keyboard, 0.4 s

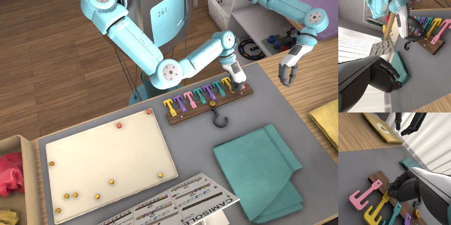R 246 842 597, 0 100 -1, 54 -1 -84, 0, tips 16 44 123, 24 50 125, 7 49 124. L 422 734 539, 18 86 -47, 86 10 51, 10, tips 15 -34 124, 21 -59 125, 4 -59 125. Base. Camera 880, -4 87 49, 100 5 0

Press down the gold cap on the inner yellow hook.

R> f6 thumb -1 -12 6 index 1 5 3 middle 0 4 4
